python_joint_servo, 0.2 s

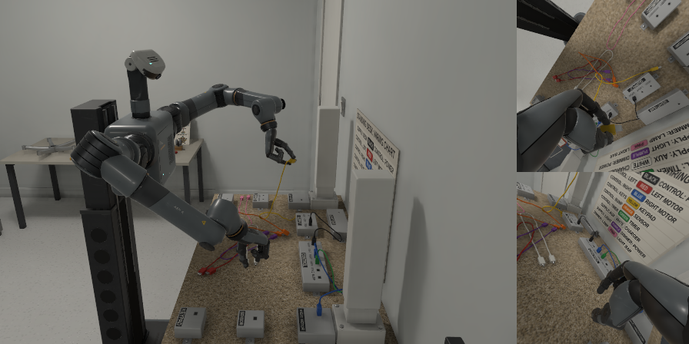R joints -11 113 -26 115 -32 17 121, 448 -334 146, -2 6 -100, 86 52 2, 15, tips 17 25 124, 25 68 125, 6 43 75, -13 40 66. L joints 87 74 -75 105 -80 63 49, 573 103 324, 83 -23 -51, 56 21 80, 4, tips 18 -32 124, 25 -59 125, 6 -45 63, -14 -43 57. Torso joints 649. Base. Camera 497 -1399 808, -3 94 -34, 100 3 0
right.servo_j([-0.194, 1.972, -0.455, 2.001, -0.552, 0.303, 2.109])
right.gripper.move(0.015)
right.move_thumb(0.017, 0.025, 0.124)
right.move_index(0.025, 0.068, 0.125)
right.move_middle(0.006, 0.043, 0.075)
right.move_ring(-0.013, 0.040, 0.066)
left.servo_j([1.517, 1.290, -1.316, 1.836, -1.400, 1.093, 0.853])
left.gripper.move(0.004)
left.move_thumb(0.018, -0.032, 0.124)
left.move_index(0.025, -0.059, 0.125)
left.move_middle(0.006, -0.045, 0.063)
left.move_ring(-0.014, -0.043, 0.057)
torso.move(0.649)
base.move(0.000, 0.000, 0.000)

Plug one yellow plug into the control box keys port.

right.gripper.move(0.014)
right.move_index(0.025, 0.069, 0.126)
right.move_middle(0.006, 0.044, 0.074)
left.gripper.move(0.000)
left.move_thumb(0.020, -0.042, 0.121)
left.move_index(0.024, -0.049, 0.122)
left.move_ring(-0.013, -0.042, 0.057)
